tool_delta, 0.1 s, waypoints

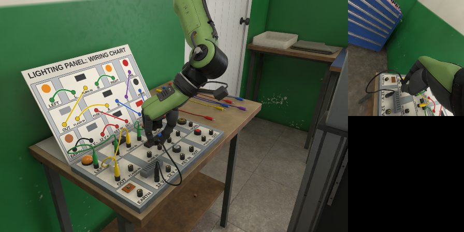R -37 355 547, -10 99 11, -94 -6 -33, 0, tips 16 37 125, 16 59 126, 7 45 62, -10 43 55. Camera 1332, 0 47 88, 100 -1 0

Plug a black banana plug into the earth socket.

R510510505500510498499t502517494i503482493m500500499r500499500
